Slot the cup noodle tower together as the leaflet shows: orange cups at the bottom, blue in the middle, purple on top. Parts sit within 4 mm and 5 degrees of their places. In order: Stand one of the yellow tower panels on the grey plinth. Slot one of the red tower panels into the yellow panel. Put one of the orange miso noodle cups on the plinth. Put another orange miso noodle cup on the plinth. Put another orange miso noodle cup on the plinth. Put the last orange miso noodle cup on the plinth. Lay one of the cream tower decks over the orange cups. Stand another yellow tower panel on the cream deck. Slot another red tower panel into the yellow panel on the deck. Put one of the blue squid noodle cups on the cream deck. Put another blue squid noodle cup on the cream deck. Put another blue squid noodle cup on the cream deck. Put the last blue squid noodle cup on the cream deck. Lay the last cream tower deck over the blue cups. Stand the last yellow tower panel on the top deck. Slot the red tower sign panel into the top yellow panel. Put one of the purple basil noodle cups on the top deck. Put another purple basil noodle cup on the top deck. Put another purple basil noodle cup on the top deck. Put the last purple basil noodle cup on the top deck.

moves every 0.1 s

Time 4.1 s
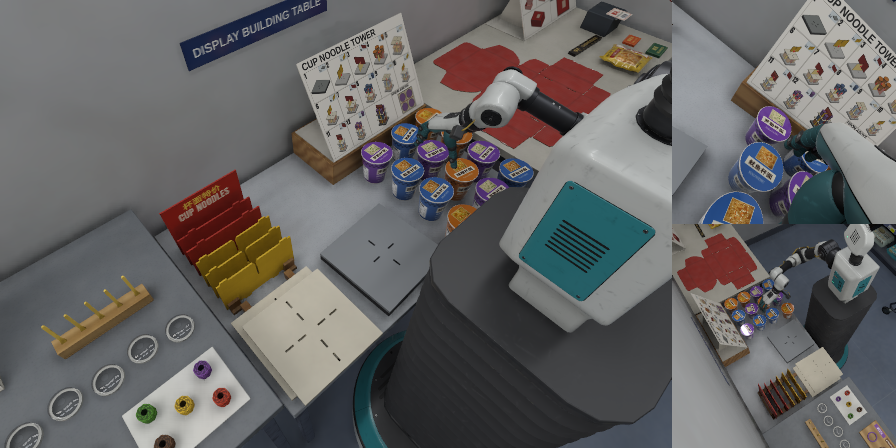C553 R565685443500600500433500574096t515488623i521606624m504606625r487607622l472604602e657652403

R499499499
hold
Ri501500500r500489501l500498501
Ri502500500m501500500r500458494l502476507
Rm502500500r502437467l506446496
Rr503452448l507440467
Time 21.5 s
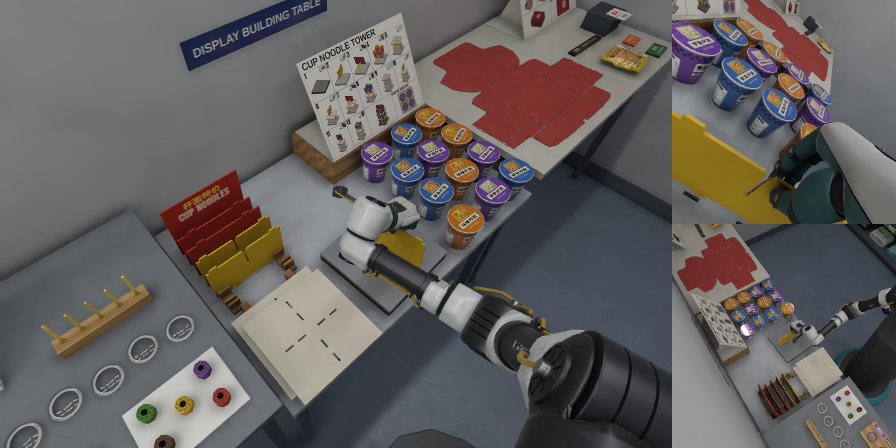C553 R536704397510599510569486571000t515540624i523554625m506554625r490543556l478542551e566659311

R499498499500500500500
hold
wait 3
R500499500
hold
hold
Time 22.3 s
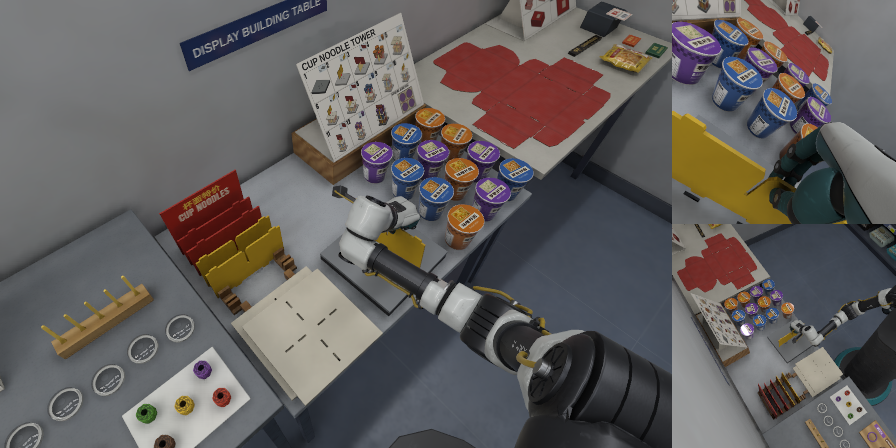C553 R536704397510599510569486571000t515540624i523554625m506554625r490543556l478542551e566659311

hold
R499499499
R500502498501500501500
R500504498501500502500
R501504498501501502500
R501503498501501502500
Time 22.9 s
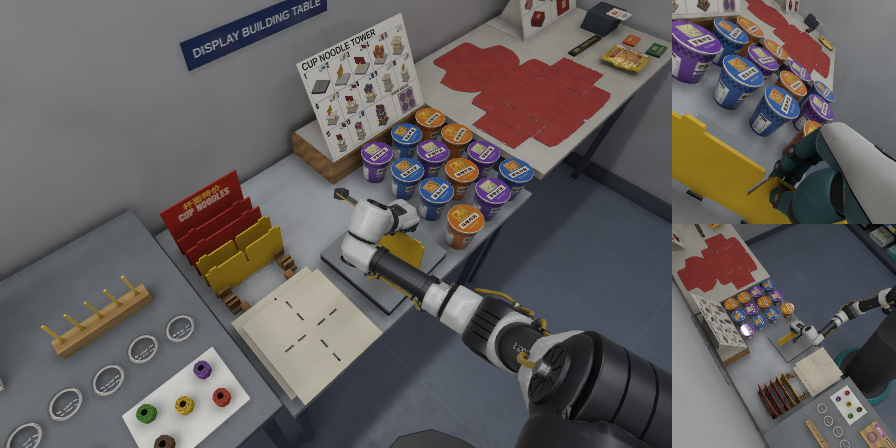C553 R536706397508599511570487570000t515540624i523554625m506554625r490543556l478542551e567660310

R500504498501500502500
R500504499
R500504498
R499502499
R500502499
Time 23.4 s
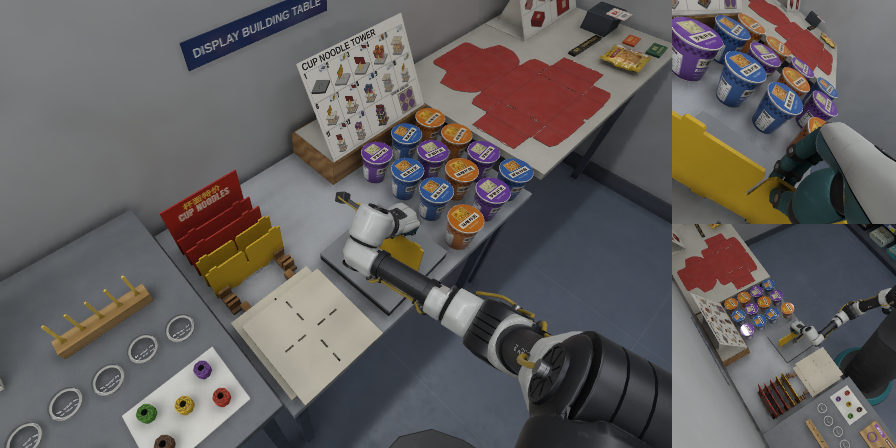C553 R536709396507599512570487570000t515540624i523554625m506554625r490543556l478542551e567660309

R500503499
R500503499
R500501499
R500500499
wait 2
Rt501510496i499495498m500495497
R499499499t500502499i500499499m500499499
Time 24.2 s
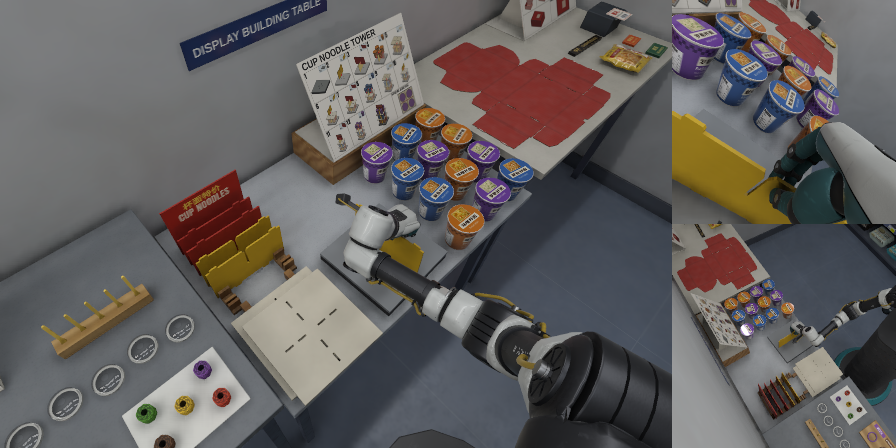C553 R536711396507599512570487570000t515540624i523554625m506554625r490543556l478542551e566660309

Rt500499500i500502500m500502500
R499497499t500497500i500503500m500503500
R500488499
R499477499500499500500
R496470500500495499500i500501500m500501500r500498504l500499502
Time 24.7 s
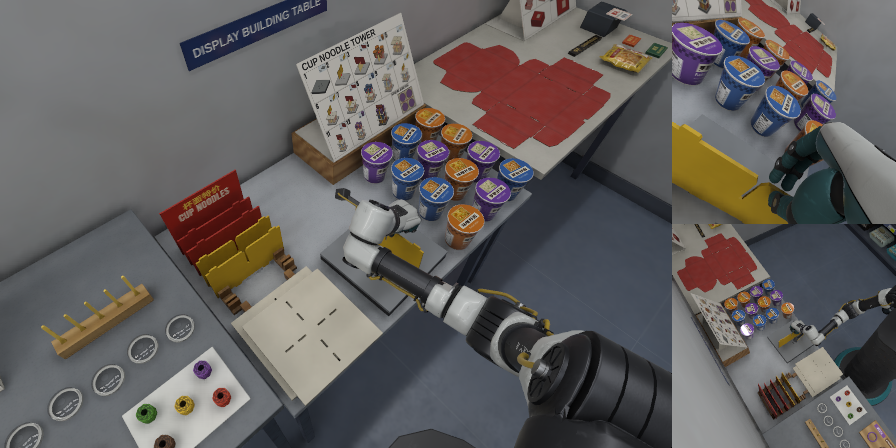C553 R536705396506599512569487571006t515536624i524557625m506557625r490543556l478542551e568660310

R492470502500490499500i500501500l501497503
R484479504499486499500r500498507l500498505
R476489506499483499500i500501500m500501500
R470497507499481499500t500499501r500500504l500500502
R467500507500481499500m500501501r500500502l501500502
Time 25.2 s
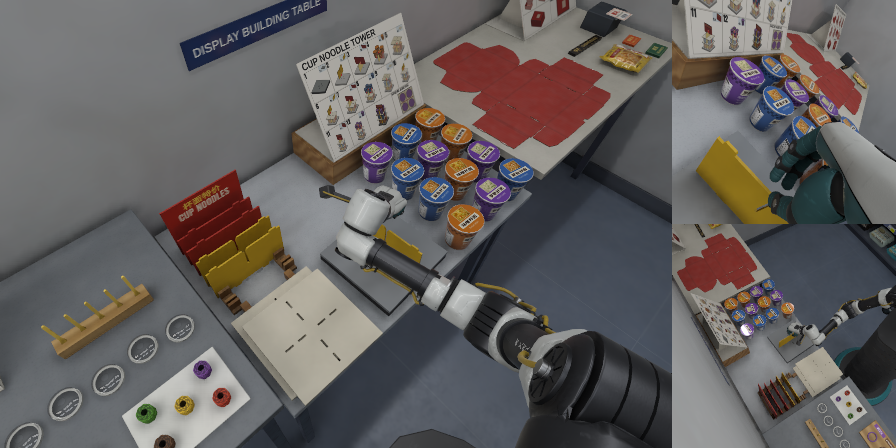C553 R525698400505599512545487589008t515535624i524558625m506558625r490541564l478539557e567659312

R467501507500481500500r500500502
R467501507500481500500l500500502
R468500506500481500500r500500501
R468500504501481500500l500500501
R468501504501481500500
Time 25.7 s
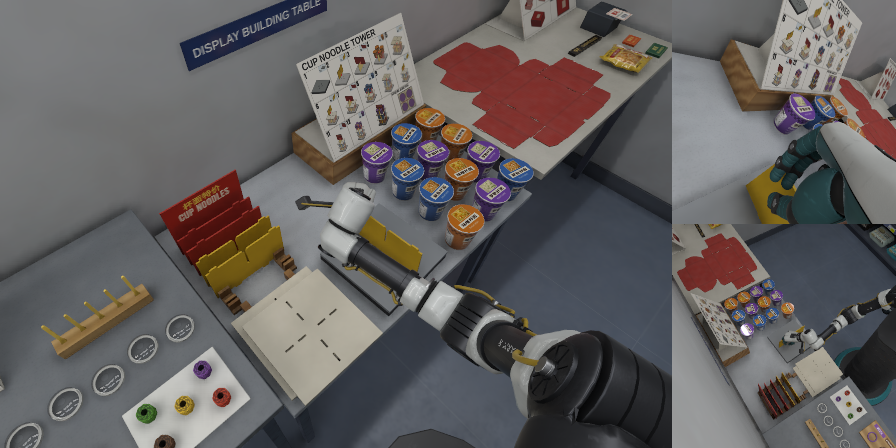C553 R507699403502599513511487599008t515535625i524558625m506559626r490540566l478539559e558660311

R468501504501481500500
R470501504501482500500
R472501502501484500500
R478500501501487501500
R486500500500491501500
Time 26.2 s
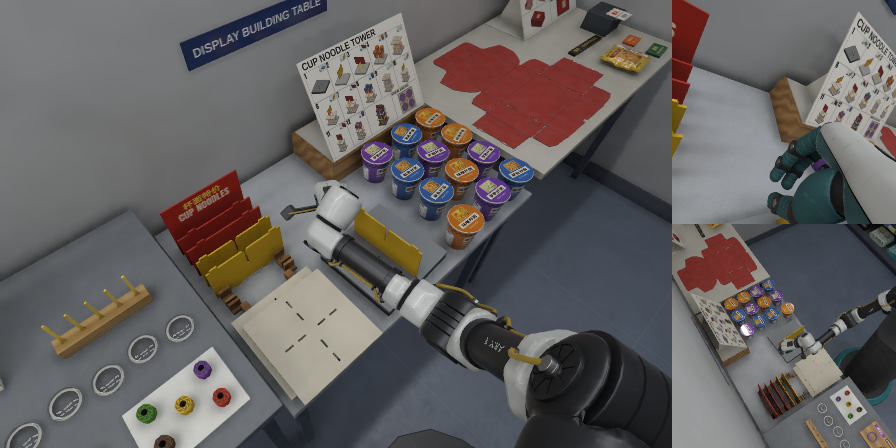C553 R492701405498599514481486597008t515535625i524558625m506559626r490540566l478539559e550659312

R493499499
hold
R500498499501500500500
hold
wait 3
R501498498
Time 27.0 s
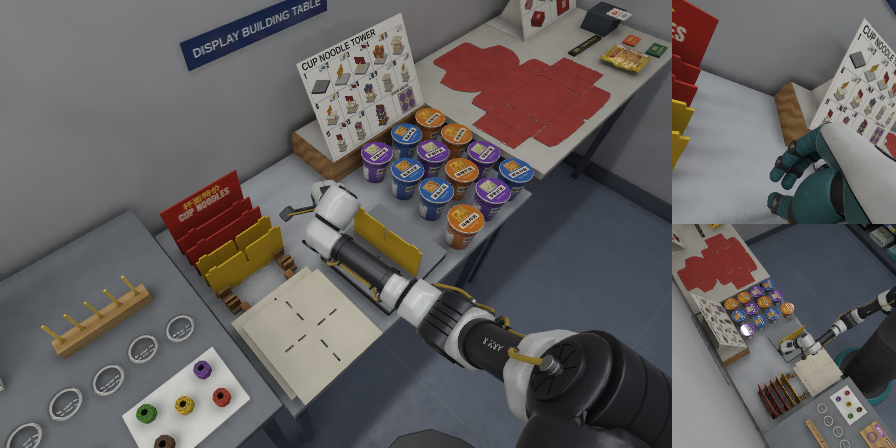C553 R491701405498599514479486597008t515535625i524558625m506559626r490540566l478539559e549659312

hold
hold
hold
B500498502
B499493510
B498486520
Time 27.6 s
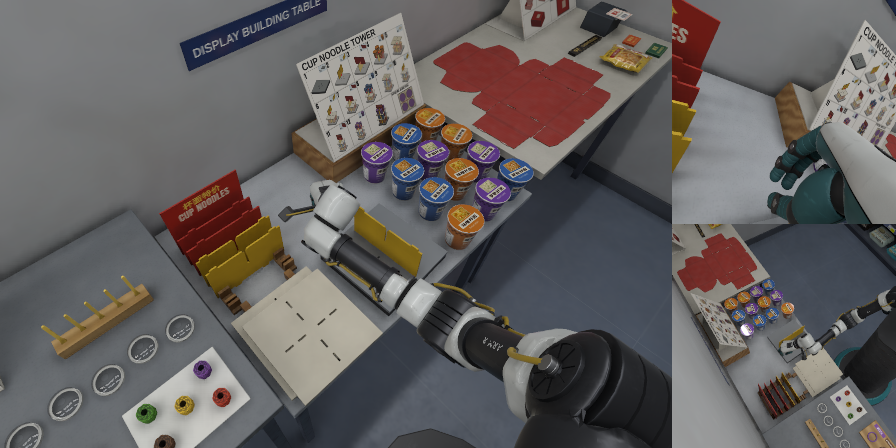C553 R489700405498599514478485597008t515535625i524558625m506559626r490540566l478539559e549659313

B497479530
R502500501 B496472539
B495466548
B495461554
B495458558
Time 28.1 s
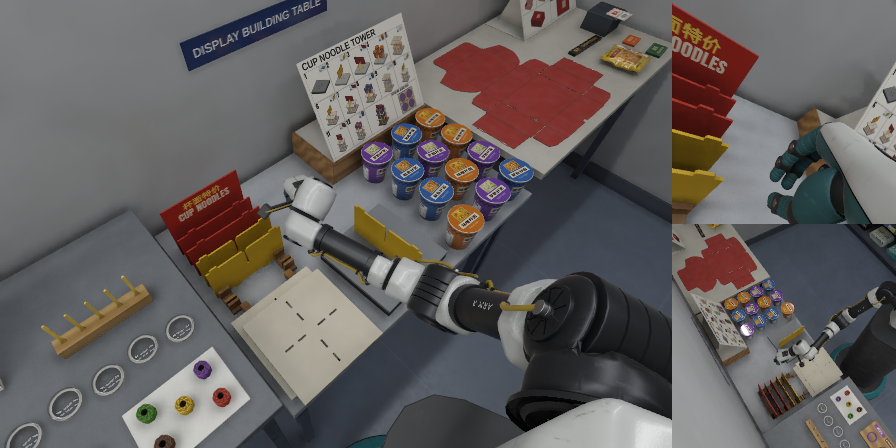C553 R472701409495599514463486592008t515535625i524558625m506559626r490540566l478539559e545659328

B495457560
B495457561
B495458560
B495460556
B496464550
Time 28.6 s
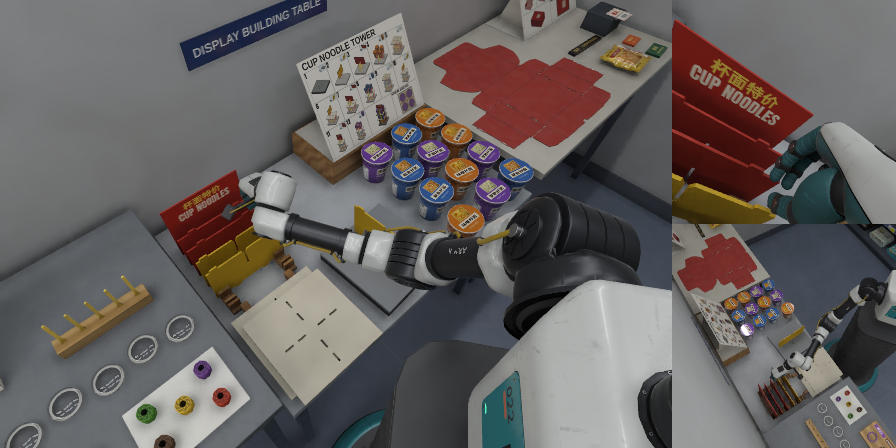C553 R447701410492599512444486581008t515535625i524558625m506559626r490540566l478539559e536659346

B496468544
B496474537
B497481527
B499488516
hold
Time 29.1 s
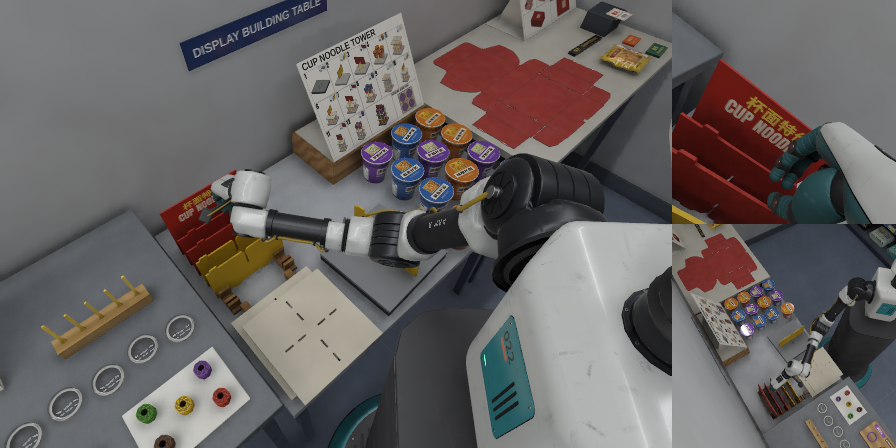C553 R433701408491599511434486574008t515535625i524558625m506559626r490540566l478539559e529659355

hold
hold
hold
hold
hold
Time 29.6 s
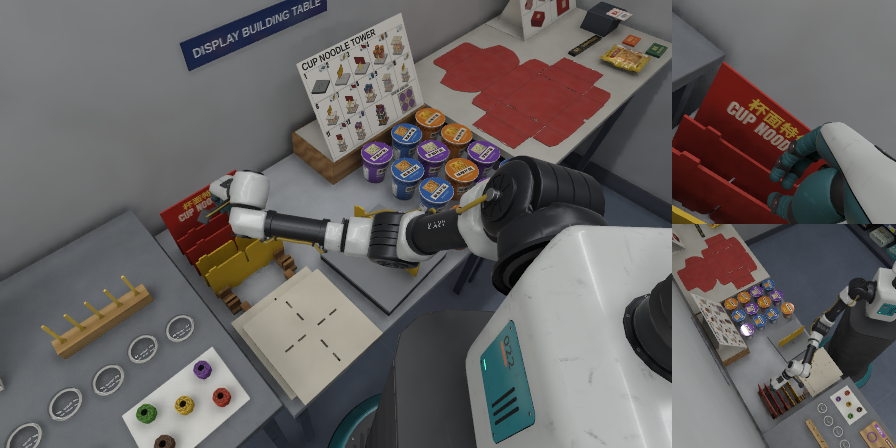C553 R432701407491599511434486574008t515535625i524558625m506559626r490540566l478539559e529659356

hold
hold
hold
hold
R501508498t500496500i500504501m500504500
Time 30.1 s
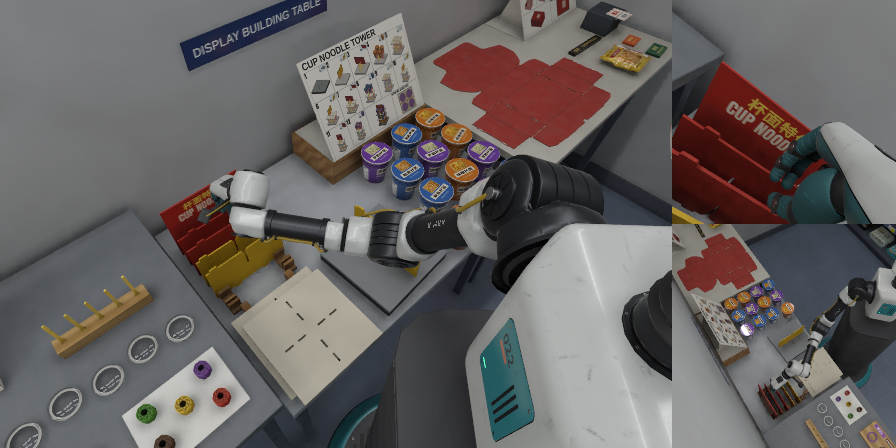C553 R432701407491599511434486574008t515535625i524558625m506559626r490540566l478539559e529659356

R501518498
R501523497i500503500
R501523497
R501519498
R500514499
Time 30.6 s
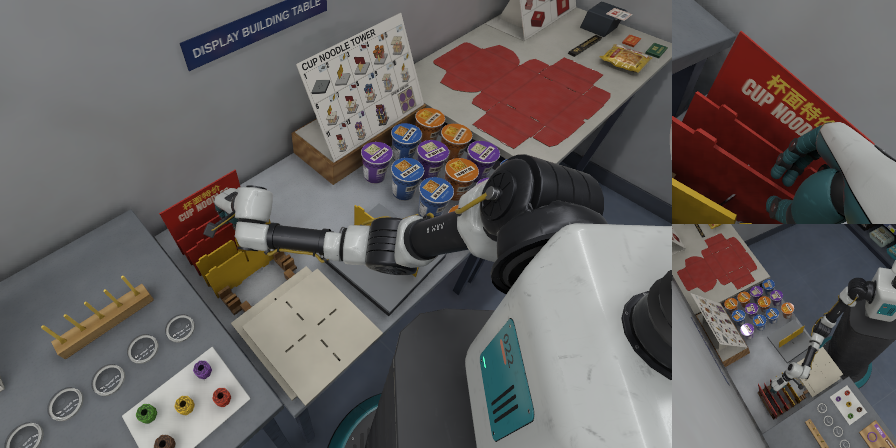C553 R433712407491599511434486574016t514531625i524562625m506563626r490540566l478539559e527660352

R500506499
R501501499
hold
hold
Rt501507499i500496500m500494499
R501499500499500500500
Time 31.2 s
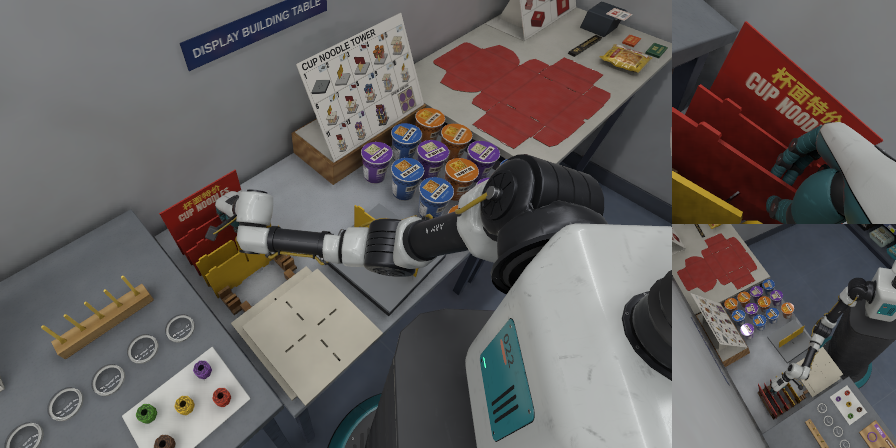C553 R432715407491599511434486574013t515533625i524561625m506561625r490540566l478539559e527660352

Rt500506500i500495500m500495500
Rt500504500i500495500m500496500
Rt500503500i500495500m500496500
R501496499t500503500i500495500m500495500
R501487499t500503499i500499499m500499499
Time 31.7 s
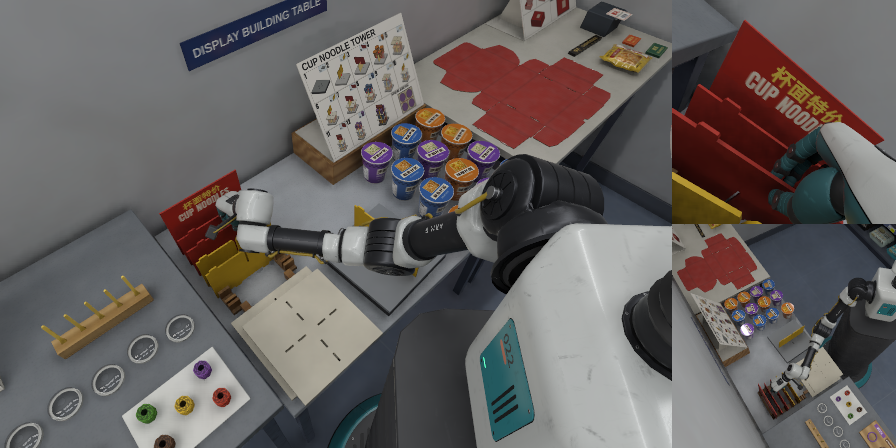C553 R432715407491599510434486574001t515538625i524554626m506555626r490540566l478539559e527660352

R501476499t501510496i499497498m500497497r500500499l501500499
R500465499501501501500t502517493i498494497m500495496r500500497l501500497
R500457498501502501500t502517493i498492497m499493496
R499450494501504501500t502515494m499492497r500500497l501500497
R496446490502507501500r500500497
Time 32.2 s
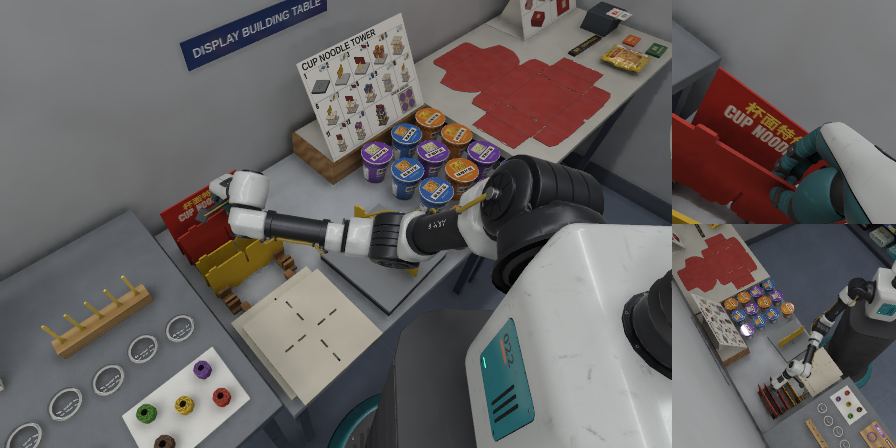C553 R432696406490599512437484576000t515541624i524555625m506555625r490540563l479539556e529659355

R493448482502508501500r500500497l500500498
R489452473501507501500r500500497l500500498
R485460464500506500500
R482468457499505499500r500501497l500501498
R481475453498504499500
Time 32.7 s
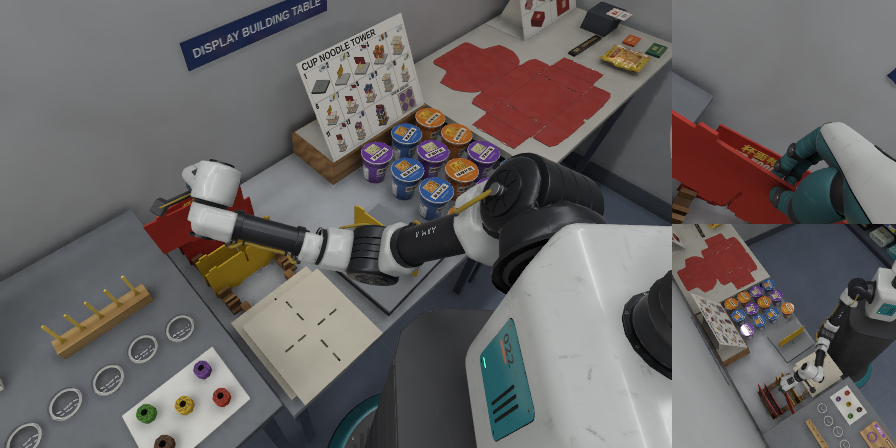C553 R425673391490599514447483583000t515540624i524554625m506554625r491540558l479539553e517658344

R482480455498503498500
R486485465498502498500r499501499l500501499
R491489476
R496493488500501500500
Rr500501499l500501499
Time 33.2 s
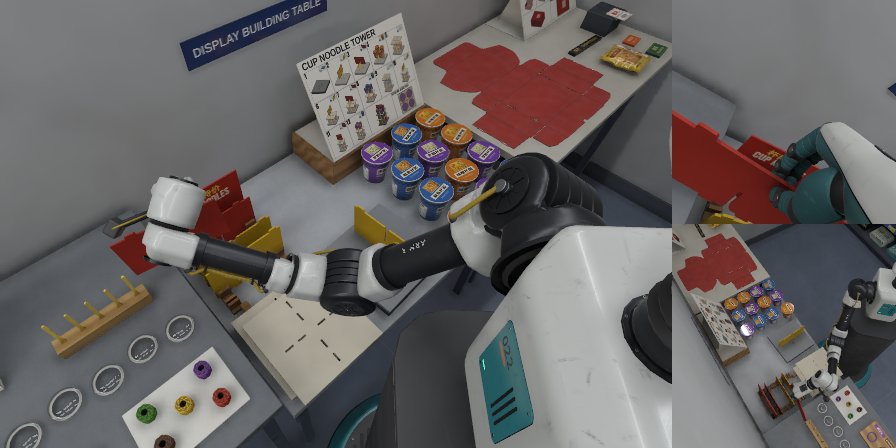C553 R419667375493599512449486585000t515540624i524554625m506554625r490542557l478541551e506655331

hold
hold
hold
B497499501
B493497502
